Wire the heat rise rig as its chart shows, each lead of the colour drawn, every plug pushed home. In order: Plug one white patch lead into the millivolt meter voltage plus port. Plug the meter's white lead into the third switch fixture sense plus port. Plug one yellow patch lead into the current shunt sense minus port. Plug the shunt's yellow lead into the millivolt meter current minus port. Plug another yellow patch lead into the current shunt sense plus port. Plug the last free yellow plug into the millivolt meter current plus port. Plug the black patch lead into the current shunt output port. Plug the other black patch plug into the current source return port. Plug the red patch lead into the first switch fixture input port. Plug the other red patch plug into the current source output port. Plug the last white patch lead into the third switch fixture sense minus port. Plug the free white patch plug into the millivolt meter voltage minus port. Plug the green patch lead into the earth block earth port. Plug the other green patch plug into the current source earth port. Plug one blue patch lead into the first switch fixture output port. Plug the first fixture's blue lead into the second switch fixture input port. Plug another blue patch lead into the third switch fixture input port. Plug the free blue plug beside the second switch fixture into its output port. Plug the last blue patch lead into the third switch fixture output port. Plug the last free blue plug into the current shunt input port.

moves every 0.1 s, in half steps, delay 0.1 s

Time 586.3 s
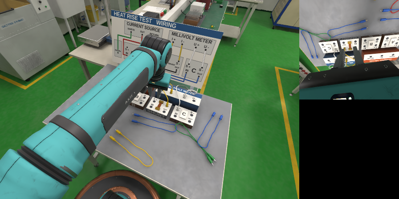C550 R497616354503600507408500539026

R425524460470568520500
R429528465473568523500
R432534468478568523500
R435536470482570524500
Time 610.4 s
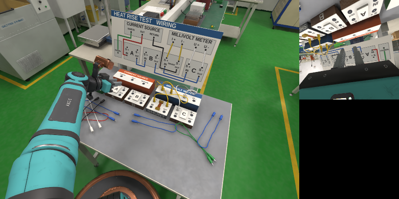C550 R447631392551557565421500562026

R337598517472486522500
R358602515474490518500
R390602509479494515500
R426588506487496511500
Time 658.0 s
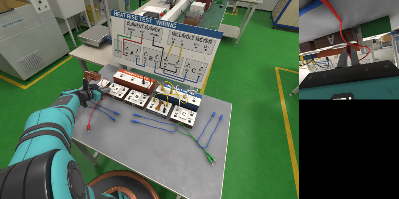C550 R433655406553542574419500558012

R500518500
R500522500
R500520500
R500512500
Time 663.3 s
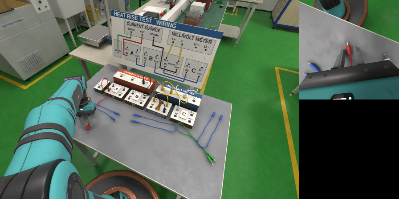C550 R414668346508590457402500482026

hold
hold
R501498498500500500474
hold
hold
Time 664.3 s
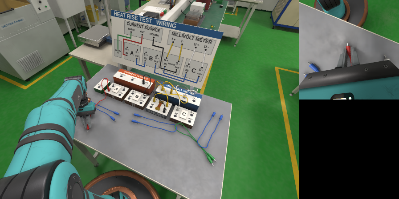C550 R414666346508590458402500482012

R518408523529514504500
R524412532532516504500
R523434529528514503500
R516460519
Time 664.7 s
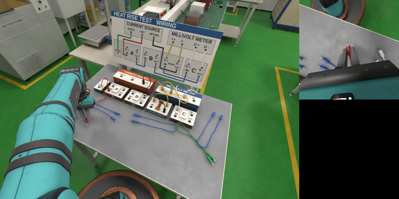C550 R417652350503596471401500490012

hold
hold
hold
hold
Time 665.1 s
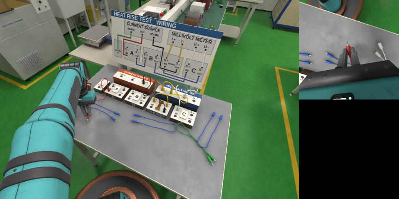C550 R419649351502597476400500493012

R517476520516508502500
R535454543533516502500
R555436567549524501500
R564434582557528500500
R570440591562530496500
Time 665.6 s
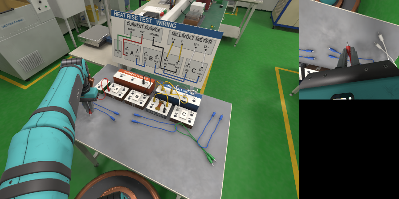C550 R424643358500600493400500501012

R572448595566532494500
R572454598567532490500
R572460598567532487500
R574466601566532484500
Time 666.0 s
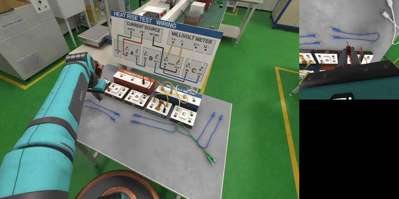C550 R436635374505596527402500519012

R574472601566532481500
R577476605564532477500
R576482610563532474500
R576490613560532472500
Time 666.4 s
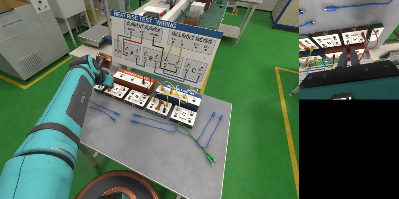C550 R448630390522580555407500537012

R576500613557530472500
R575514611553528472500
R574526609550526472500
R562542592539520477500
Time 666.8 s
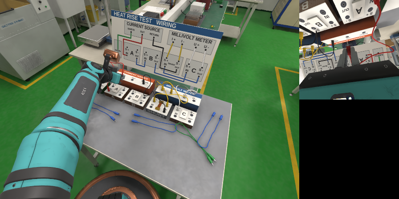C550 R461631409544556570415500552012

R545554570527512483500
R528550543
R516540522
R506522509
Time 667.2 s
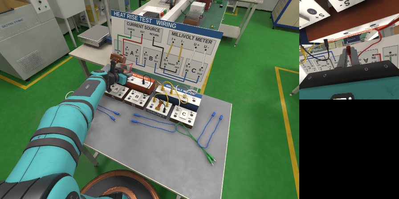C550 R468639420553541574419500558012

R503510502
hold
hold
hold
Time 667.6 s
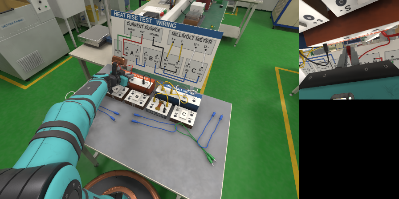C550 R469641421553541574419500558012

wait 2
R500506500
R500514500
R500518497
R500516497
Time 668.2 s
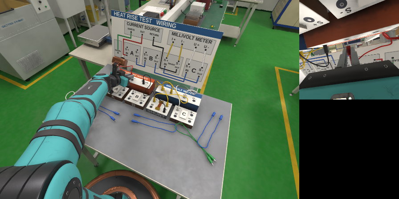C550 R469643421553541574419500558012

R501510498
R502506501
R502504501
R503504500
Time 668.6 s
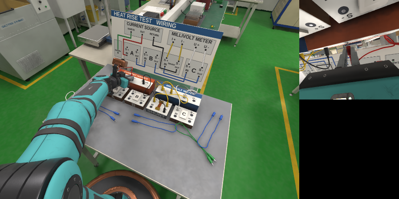C550 R469645421553541574419500558012

R501504498
hold
hold
hold
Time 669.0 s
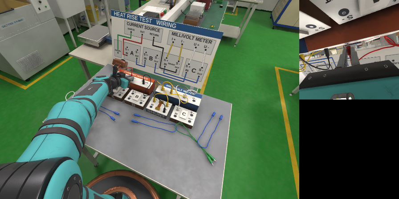C550 R469645421553541574419500558012

hold
R501508498
R501516498
R501522498
R501524498
hold
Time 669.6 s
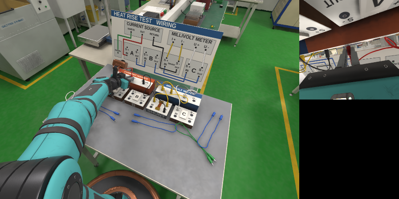C550 R469647421553540575419500558012

hold
R500508500
R500500500
hold
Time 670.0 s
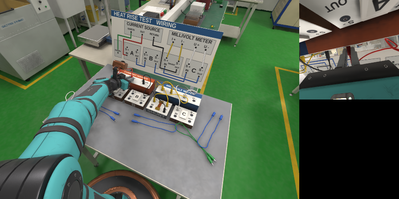C550 R469647421554539575419500558012

hold
hold
hold
R500500500500500500514
hold
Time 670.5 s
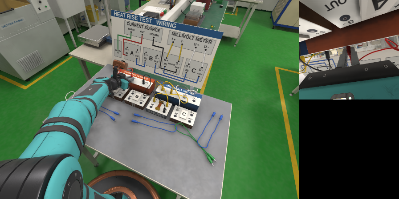C550 R469647421553541574419500559012

hold
hold
R492488487
R480476470
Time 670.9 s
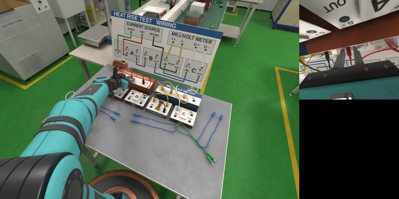C550 R469648421554541574419500559026

R461458442499500502500
R442438413499498502500
R432422403490494507500
R432410410478484513500
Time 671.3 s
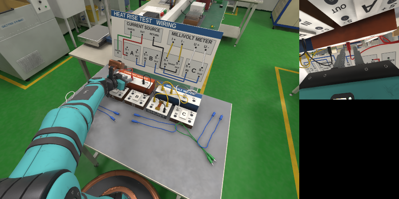C550 R462641412553541574419500558026

R431408425465474521500
R420420434457468525500
R407438434451464526500
R395462433447460525500
